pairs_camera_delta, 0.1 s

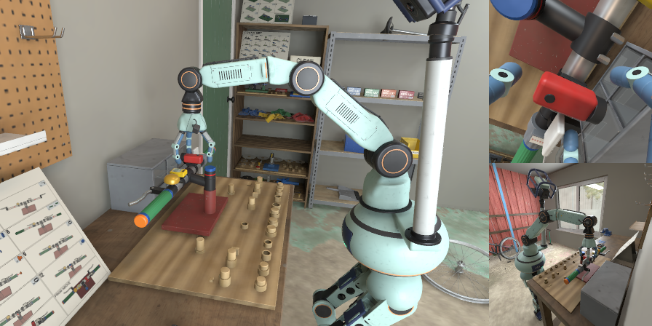R -176 -22 1040, -5 94 33, -98 -12 18, 96, tips 0 -61 146, 45 26 147, -47 28 146. Base. Camera 1410, 5 -94 -34

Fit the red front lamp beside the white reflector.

position x=+0 y=-1 z=+0 grip=-4 thumb thumb_x=+0 thumb_y=+8 thumb_z=+0 index index_x=+1 index_y=+0 index_z=+0 middle middle_x=+1 middle_y=-1 middle_z=+0 | base forward=+0 left=+0 turn_left=+0.0
